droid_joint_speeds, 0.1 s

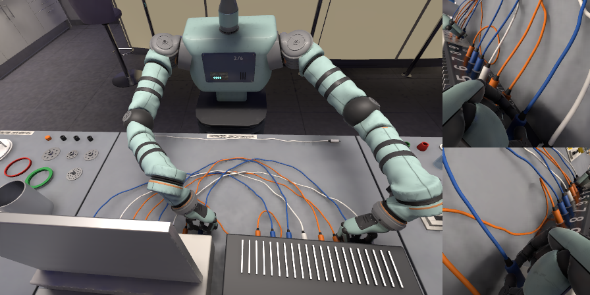R joints 76 25 -42 60 95 -88 -32, 648 -49 34, 30 -20 -93, 0 98 -21, 3, tips 15 27 91, 16 49 92, 6 38 53. L joints 67 49 -28 49 115 -99 -64, 657 346 37, 31 17 -93, 0 98 18, 2, tips 14 -28 90, 15 -48 92, 6 -37 53. Torso joints 209. Base. Camera 857 60 634, -65 -10 -75, -8 99 -6

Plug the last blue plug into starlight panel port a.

[0.00, 0.00, 0.00, 0.00, 0.00, 0.00, 0.00, 1.00, 0.001, 0.012, -0.003, 0.000, 0.000, 0.000, 0.000, 0.000, 0.000, 0.00, 0.00, 0.00, 0.00, 0.00, 0.00, 0.00, 1.00, 0.000, 0.000, 0.000, 0.000, 0.000, 0.000, 0.000, 0.000, 0.000, 0.000, 0.000, 0.000, 0.00]
